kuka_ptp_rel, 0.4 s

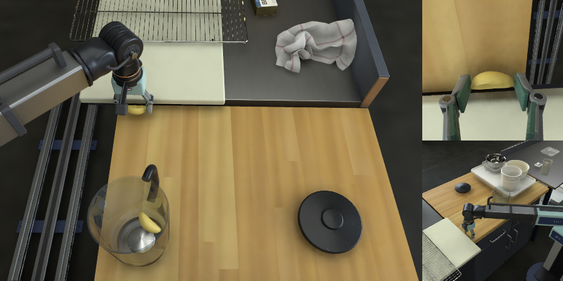R joints 47 89 126 128 0 -89 135, 537 -521 19, 0 1 -100, 3 100 1, 60. Torso joints 680. Base. Camera -13 -676 792, 50 -5 -86, -2 -100 5

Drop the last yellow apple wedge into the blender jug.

PTP_REL {A1 2.65, A2 7.05, A3 -8.9, A4 -8.9, A5 0.00, A6 -7.09, A7 -2.61}
GRIP(47.3)
